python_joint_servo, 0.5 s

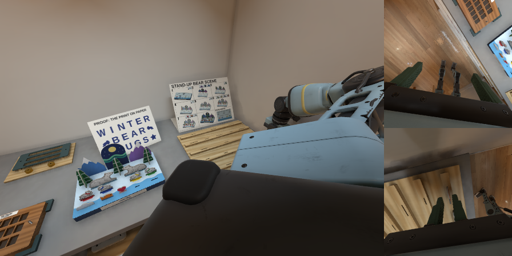R joints 78 127 -103 80 119 -58 72, 14 -773 67, 1 1 -100, -77 63 0, 20. L joints 119 25 -70 87 -82 114 -115, 494 124 331, 0 0 -100, 0 -100 0, 110. Torso joints 465. Base. Head -63 34. Camera 115 -79 542, 37 -74 -56, -89 -45 0
right.servo_j([1.369, 2.212, -1.800, 1.404, 2.075, -1.010, 1.257])
right.gripper.move(0.020)
left.servo_j([2.071, 0.429, -1.216, 1.511, -1.430, 1.998, -2.001])
left.gripper.move(0.110)
torso.move(0.465)
base.move(0.000, 0.000, 0.000)
head.move(-1.107, 0.594)

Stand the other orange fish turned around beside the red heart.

right.servo_j([1.372, 2.215, -1.806, 1.408, 2.072, -0.997, 1.257])
